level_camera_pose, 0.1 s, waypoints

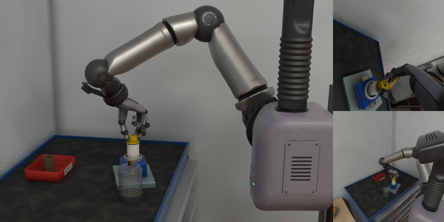R -88 408 1302, 0 100 0, 84 0 54, 18, tips 13 24 104, 20 54 105, 5 54 105, -9 36 47. Base. Camera 532, 0 25 97, 100 0 0
R478602575500600500584500554018t500500500i500500500m500500500r500500500 B500500500

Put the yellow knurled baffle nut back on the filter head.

R478602575500600501584500554001t501508498i500496498m500497499r500499501
